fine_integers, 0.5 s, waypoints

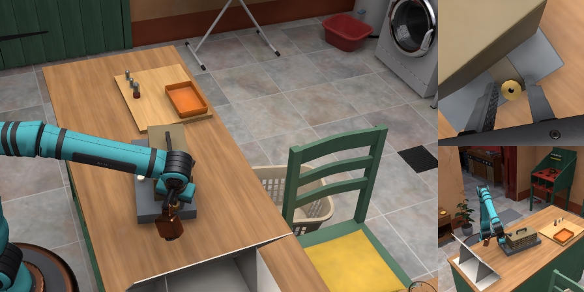R 580 -321 72, 12 23 -97, 64 -76 -10, 34. Base. Camera -6 -1228 1312, 47 57 -67, 80 -60 5
57963,-32111,7194,-27764,-9964,-2899,3419,0,0,0

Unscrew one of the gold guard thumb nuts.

57903,-32110,7166,-28283,5746,-967,3419,-3,4,-1
